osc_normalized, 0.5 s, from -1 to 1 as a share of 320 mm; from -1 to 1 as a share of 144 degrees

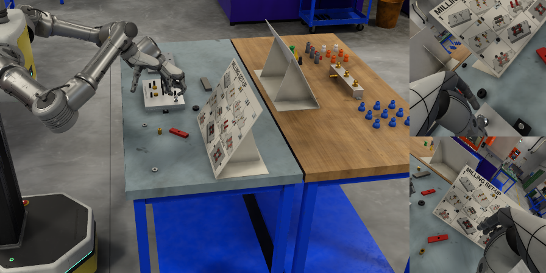R 580 -301 260, 0 0 -100, 100 0 0, 104, tips 9 -10 133, 25 112 135, 7 113 135, -11 113 131. L 698 1 62, 5 -2 -100, -94 35 -6, 7, tips 17 -34 122, 18 -67 124, 7 -47 73, -11 -45 65. Base. Camera 514 -1835 1035, 14 83 -54, 99 -17 0

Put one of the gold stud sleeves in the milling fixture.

[0.000, -0.001, 0.000, 0.000, 0.000, 0.000, -1.00, 0.000, 0.000, 0.000, 0.000, 0.000, 0.000, 0.000, 0.000, 0.000, 0.000, 0.000, 0.000, -0.153, -0.358, 0.070, -0.033, 0.023, -0.081, 0.72, 0.000, 0.010, 0.000, 0.001, -0.008, -0.003, 0.000, 0.000, 0.019, 0.000, 0.004, 0.019, 0.000, 0.000, 0.000]
